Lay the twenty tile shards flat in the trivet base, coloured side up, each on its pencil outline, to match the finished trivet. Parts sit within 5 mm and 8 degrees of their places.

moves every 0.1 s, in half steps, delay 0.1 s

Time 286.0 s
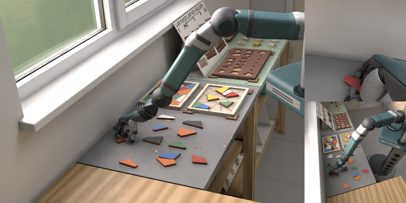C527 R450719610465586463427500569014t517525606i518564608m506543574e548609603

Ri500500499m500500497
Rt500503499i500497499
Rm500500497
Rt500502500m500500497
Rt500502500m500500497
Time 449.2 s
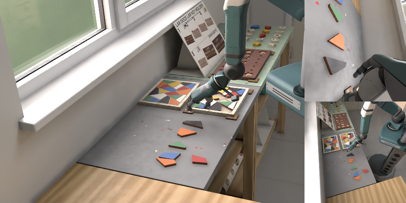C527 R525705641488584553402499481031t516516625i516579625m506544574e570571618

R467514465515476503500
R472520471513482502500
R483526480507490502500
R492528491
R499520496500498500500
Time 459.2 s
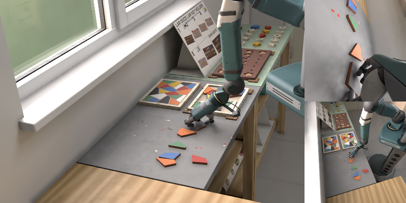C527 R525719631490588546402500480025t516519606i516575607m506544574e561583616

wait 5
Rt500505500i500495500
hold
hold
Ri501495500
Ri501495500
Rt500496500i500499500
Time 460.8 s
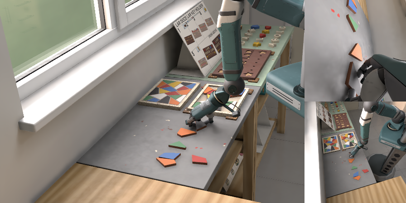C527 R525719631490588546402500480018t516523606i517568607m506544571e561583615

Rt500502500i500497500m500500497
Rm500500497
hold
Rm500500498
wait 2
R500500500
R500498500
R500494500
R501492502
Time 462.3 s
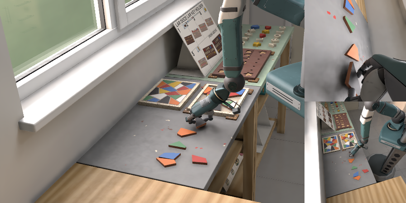C527 R525716632490588546402500480017t516523607i517568608m506544566e563579615

R506484534500508500500
R507488542500510500500
R508492549500512500500
R509494553500514500500
R511496559500514500500
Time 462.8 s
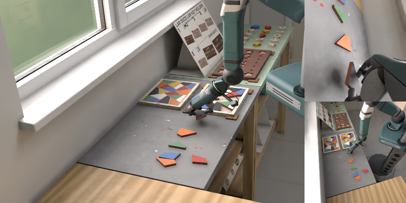C527 R527712641494588547401500488017t516523607i517568608m506544566e567576619

R511496565500516500500
R511498567500516500500
R512498569500516500500
R514498568500514500500
R514500565500514500500
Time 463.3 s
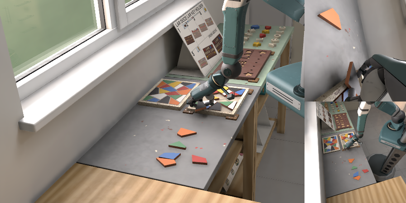C527 R530711658501589546400500503017t516523607i517568608m506544566e571576628

R514500562500514500500
R511500559501512502500
R510500552500510500500
R508500546500508500500
R508502540500508500500
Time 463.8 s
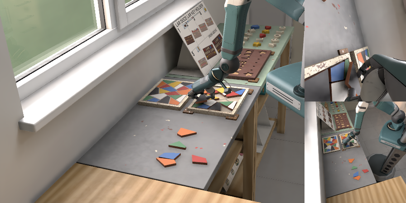C527 R533711674506589546401500515017t516523607i517568608m506544566e576577635

R507502536500506500500
R506502532500506500500
R506504522
R503506513
R501504507
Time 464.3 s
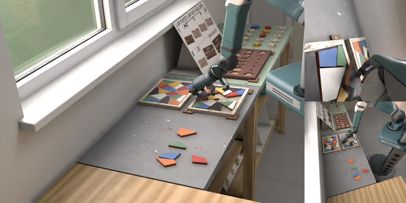C527 R535712682509589545402500520017t516523607i517568608m506544566e578579639

R503500503501500502500
hold
R500500500500500500500
hold
hold
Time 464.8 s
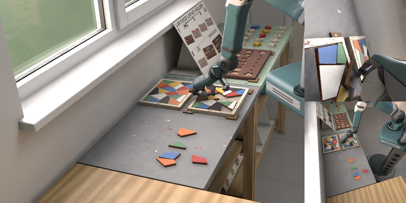C527 R535713683509589546402499521017t516523607i517568608m506544566e578580640

R500504500
R499506498500502503500i501496498
R499506498
R500506500
hold
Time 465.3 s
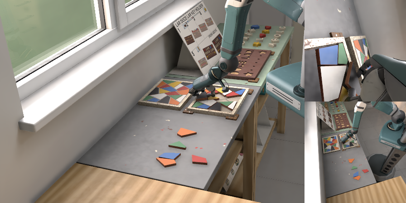C527 R535714683509589545402498521017t516523607i517568607m506544566e577581640

hold
hold
Ri500498500
Rt499500500i500499500
Rt500498500i500502500
Rt500495500i500504499
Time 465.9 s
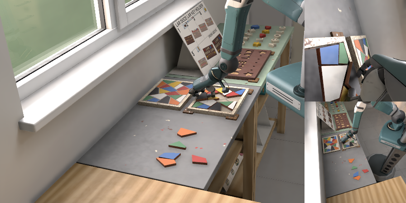C527 R535714683508589545402498521018t516523607i517568608m506544566e577582641

Rt500496500
Rt500498500i500504500m500500501
Rm500500504
Rt500501500i499502501m500500506
Rm500500506
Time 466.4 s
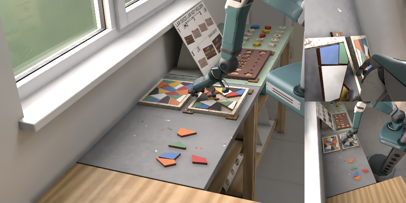C527 R535714683508589545402498521024t516519607i517573607m506544569e577582641

hold
R500496500m500500502
R500490500m500500501
R500482500m500500501
R500474500
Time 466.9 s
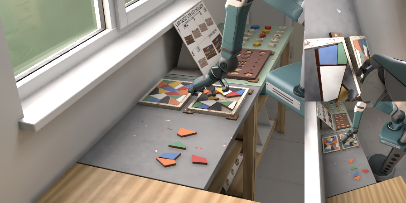C527 R535713683509589545402498521024t516520607i516574608m506544574e577581640

R500470500
R500472500
R500480500
R500486503
R501494502
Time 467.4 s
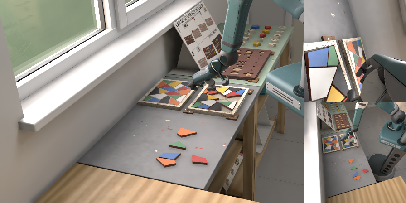C527 R534706683508589545402498521024t516520607i516574608m506544574e580575638

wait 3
Rt500500501i500501502
Rt501495508i499507510
Rt502485515i498519516
Rt500474516i499525514
Rt498475509i500520506
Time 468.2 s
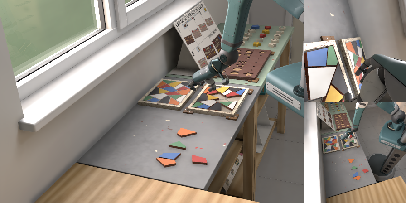C527 R535706683509589545402498522039t518511618i514588622m506544574e580574638

Rt499483502
Rt499492499i501505499
Rt499496499
hold
hold
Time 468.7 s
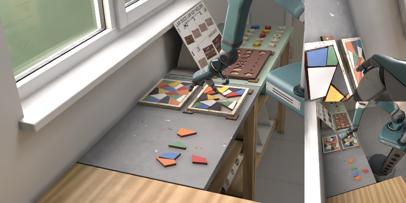C527 R535706683509589545402498522070t516488623i515603625m506544574e580574638

R498496489498500501500t500512501i500487501
R493494477495500504500t500511501
R491494468492506507500t500514501i500488501
R491496465488510510500t500512500i500491499
R489498459485514516500t500512500i500490500
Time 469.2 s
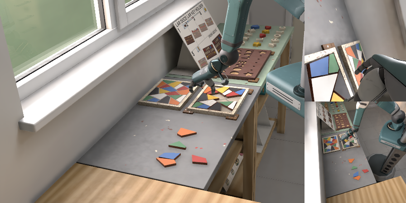C527 R533705678506591541403496524051t515501624i515590626m506544574e580573636

R488498452482518519500t500501500i500501500
R488498450479518518500t500512500i500491500m500500499
R488498450479518518500t500504500i500497500m500500501
R486498451479518518500t500503500i500497500m500500501
R487500448479518518500t500503499i500495499m500500501
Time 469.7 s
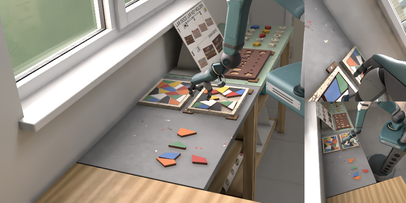C527 R530704665495597524410486542033t515514625i515580626m506543574e577572631

R487500448476518518500t500500499i500500499
R485500446476518518500
R485500446478516517500t500499500i500503500
R487502445476516515500
R485502446475516517500
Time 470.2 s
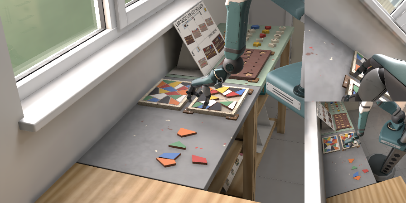C527 R526704650481598504421483559033t515514624i515580625m506544575e574571626

R485502446475516517500
R485502446475516517500
R487502445475516517500
R487504445473514515500
R487504445474514512500
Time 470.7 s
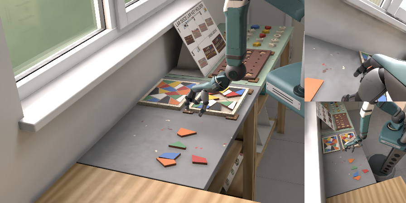C527 R521705635466593485434487574033t515514624i515581625m506544575e569573621

R488506447474514512500
R487510448475514514500
R486516451478510511500
R489520457482506507500
R494524471490502504500
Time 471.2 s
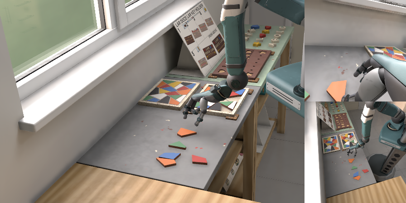C527 R517707621453583469444499583033t515514624i515581625m506544575e564577614

R495526485
R498520494
hold
hold
hold
R501502502
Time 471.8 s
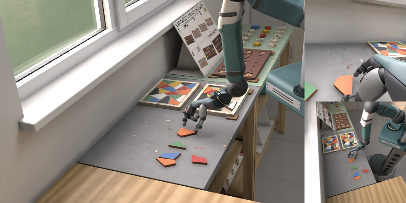C527 R516712618452581467444501583033t515514624i515581625m506544575e560583613

R500508503
R500512503
R500512500
R502510499
R500506500
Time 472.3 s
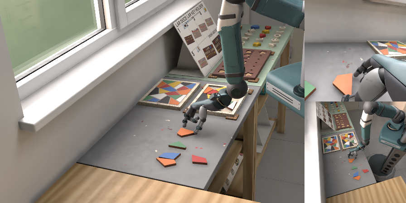C527 R516714618452582467444501583033t515514624i515581625m506544575e559585614

R497502503505496496500
R495498504508490491500
R493496504511486485500
R491498502514482483500
R489498502514480483500
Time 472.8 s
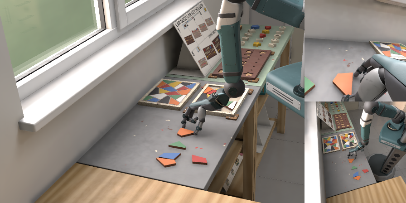C527 R516715619460586469439500579033t515513624i515581625m506544575e560583613

R487498503515478484500
R489498502515478484500
R489498502517476486500
R487498503517476486500
R487498503516476488500
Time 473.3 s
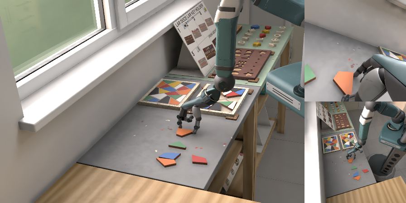C527 R513715620479595476424500565034t515513624i515581625m506544575e562579612

R487498501516476488500
R489500499516474488500
R487500501516474491500
R489500499518474493500
R489500499516474494500
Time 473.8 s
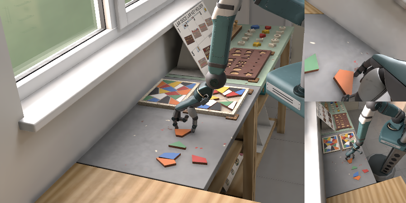C527 R510715620494599489411500545034t515513624i515581625m506544575e562578611

R489498496516474494500
R489498496516474494500
R489500496517474496500
R489500496516474497500
R488500495517474498500
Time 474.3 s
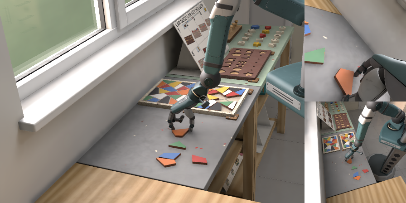C527 R507715620501600504402500521034t515513624i515581625m506544575e561578609

R489500494517474498500
R492500494518474500500
R492500494518474500500
R491500492518474500500
R491500492520474501500
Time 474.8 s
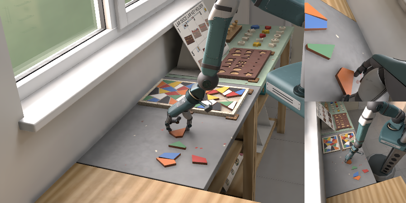C527 R505715620499598522400500497034t515513624i515581625m506544575e560579607

R493500492518476503500
R495500491520476504500
R496502490520476504500
R496502490521476506500
R496502490521476509500
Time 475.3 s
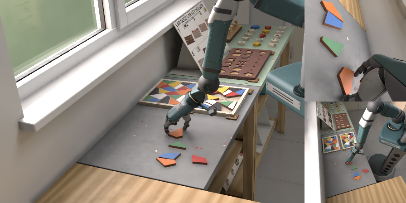C527 R502715618490592538404500473034t515513624i515581625m506544575e559580605

R496502490521478509500
R498502491521478509500
R499502490521480509500
R501502492518484508500
R500502494512488508500
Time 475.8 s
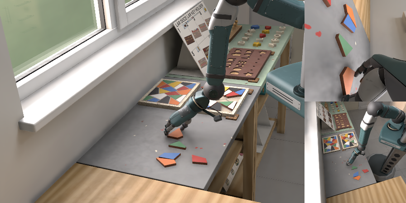C527 R501715616473581552411501454034t515513624i515581625m506544575e557583603

R502502496508492506500i500499500
R502500496
hold
hold
hold
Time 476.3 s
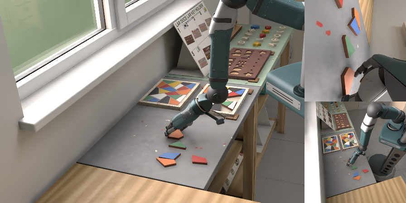C527 R501715615467576555414500448033t515513624i515580625m506544575e556585602

R500496500
R500490500t500499500i500501500
R500486500
R500486500
R500488500495504497500
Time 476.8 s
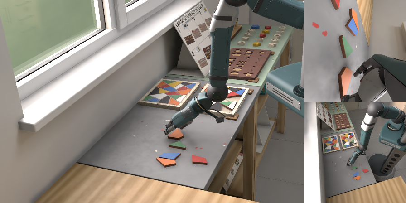C527 R501713615467577555414500448034t515513624i515581625m506544575e557584602

R500494500488510492500
R498496501481516490500
R498496501477520488500
R498496501477522488500
R498496501475524490500
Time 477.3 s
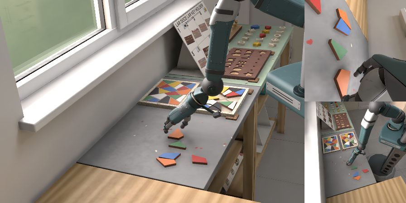C527 R501712615480587546408500460034t515513624i515581625m506544575e559579602

R498496501475526490500
R500496500475526493500
R500498500476526494500
R500498500478528496500
R501498502479528497500
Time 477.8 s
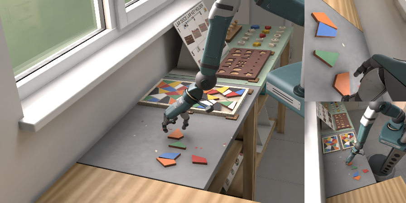C527 R501711614496596528401501483034t515513624i515581625m506544575e561577603

R501498502477528498500
R501500502479530500500
R501500502479528500500
R501500502480528501500
R503498503480530504500
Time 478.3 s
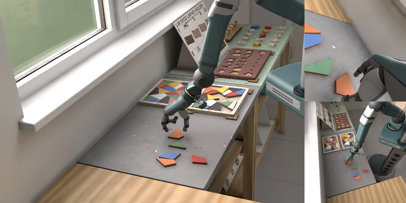C527 R502711614502600508401501511034t515513624i515581625m506544575e561576604

R503500503480530504500
R501500502480530504500
R503500500480530507500
R504500502481528509500
R504502502481528509500
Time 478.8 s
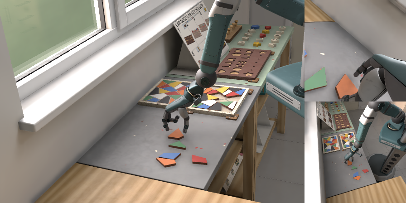C527 R502711613495599488408500538034t515513624i515581625m506544575e562577605

R504502502479528510500
R506502500481528511500
R506502500482528513500
R506502500481526514500
R506502500482524516500
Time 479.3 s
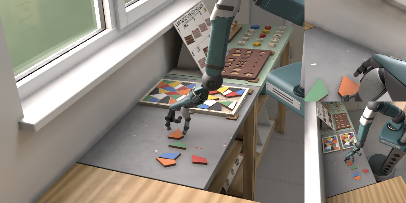C527 R503712613480594473421501561034t515513624i515581625m506544575e561578607

R506502500485520513500
R503502500488514510500
R503502500494508505500
hold
hold
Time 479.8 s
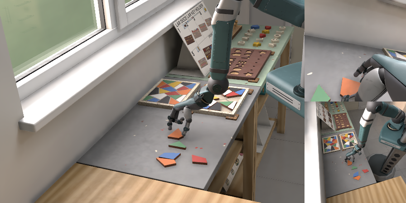C527 R503712613468589467430501572034t515513624i515581625m506544575e560580607

R500500500501500502500
hold
R500500500500500500500
hold
R500502500
R500508500
R501510502
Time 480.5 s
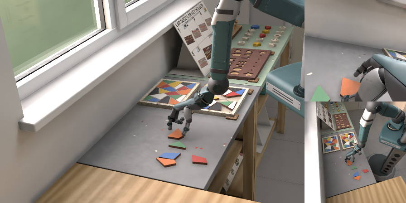C527 R503712613467589467430501572034t515513624i515581625m506544575e559581607

R501510502
R500508500
R500506500
R500504500
R500504500
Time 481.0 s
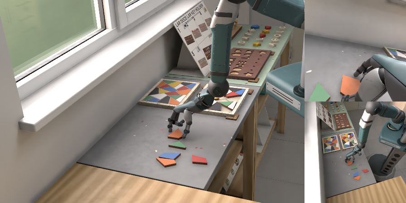C527 R503715613467589467430501572034t515513624i515581625m506544575e558583608

hold
R500502500
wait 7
Rt500501501i500499501
Rt500505500i500495500
Ri500495500
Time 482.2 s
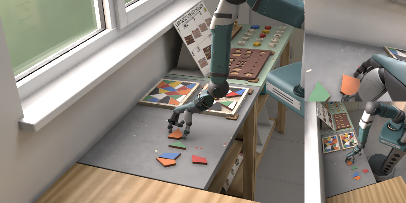C527 R503715613467589467430501572034t515513624i515581626m506544575e558584608

Ri500495500
Rt500504500i500495500
R501500502t500502500i500498500m500500499
Ri500497500m500500497
Rt499504500i500496500
Rm500500497
Ri500496499m500500497
hold
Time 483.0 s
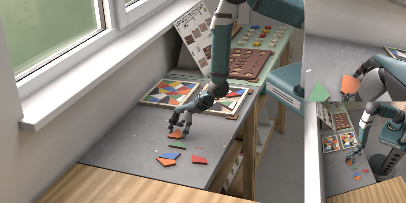C527 R503715613467589467430500572029t516516625i515576626m506544572e558583608

hold
hold
R500500500502498499500
R499500498505494496500
R497500500506492495500
